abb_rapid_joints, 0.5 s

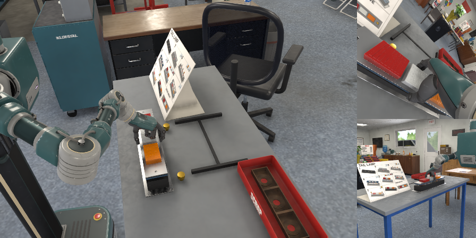R joints 75 38 -98 120 34 -80 83, 487 -40 71, 0 -8 -100, 99 11 -1, 71, tips 15 4 124, 24 90 125, 6 90 125, -10 43 56, -22 41 51. Torso joints 733. Base. Camera 547 -892 828, 5 78 -62, 99 -11 -5
MoveAbsJ [75.4,38.3,-97.6,120.2,33.9,-79.7,82.5], vmax, fine, tool0;
g_MoveTo 70.7;
Set_thumb [15.2,4.0,124.3];
Set_index [23.8,89.5,125.3];
Set_middle [6.5,89.8,125.2];
Set_ring [-10.3,42.9,56.0];
Set_little [-21.7,41.4,51.1];
Set_torso [733.2];
Set_base [0.0,0.0,0.0];

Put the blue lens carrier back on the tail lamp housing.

MoveAbsJ [75.1,38.0,-97.6,120.0,33.7,-79.8,82.7], vmax, fine, tool0;
g_MoveTo 55.8;
Set_thumb [14.4,23.0,123.5];
Set_index [23.2,80.3,125.5];
Set_middle [6.6,79.5,124.0];
Set_ring [-10.7,42.4,56.4];
Set_little [-21.3,41.4,51.2];
Set_base [0.1,0.0,0.0];
